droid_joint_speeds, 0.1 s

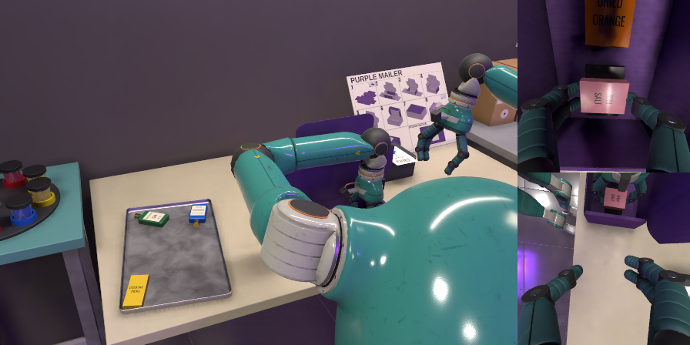R joints 89 77 -34 109 108 -102 38, 460 -223 194, -4 25 -97, 94 34 5, 60, tips 0 -39 145, 12 37 146, -12 38 147. L joints 107 31 -71 97 -97 93 99, 446 -42 35, 0 1 -100, 98 17 0, 61, tips 0 39 145, 12 -39 147, -12 -39 147. Torso joints 380. Base. Camera -439 398 713, 86 -16 -48, -19 -98 -1

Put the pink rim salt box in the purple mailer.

[0.00, 0.00, 0.00, 0.00, 0.00, 0.00, 0.00, 0.52, 0.000, 0.000, 0.000, 0.000, 0.000, 0.000, 0.000, 0.000, 0.000, 0.00, 0.00, 0.00, 0.00, 0.00, 0.00, 0.00, 0.50, 0.000, 0.014, 0.000, 0.000, -0.012, 0.001, 0.000, -0.013, 0.001, 0.000, 0.000, 0.000, 0.00]
